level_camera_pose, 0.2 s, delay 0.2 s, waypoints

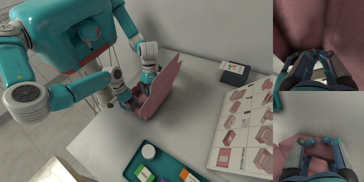R -87 563 365, 27 94 -21, -9 24 97, 21, tips 0 -17 123, 18 0 123, 0 18 123, -18 0 123. L 11 503 395, -3 94 -35, 99 7 11, 0, tips 0 5 123, 6 0 123, 0 -5 123, -5 0 124. Base. Camera 605, -8 76 64, 99 11 0
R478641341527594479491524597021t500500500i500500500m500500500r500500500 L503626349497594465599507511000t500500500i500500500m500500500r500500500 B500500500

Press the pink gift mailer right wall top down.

R478641341527594480490524597000t500520488i473500483m500473483r527500483 L502626347497594465599507511001t500473478i465500466m500537465r538500464
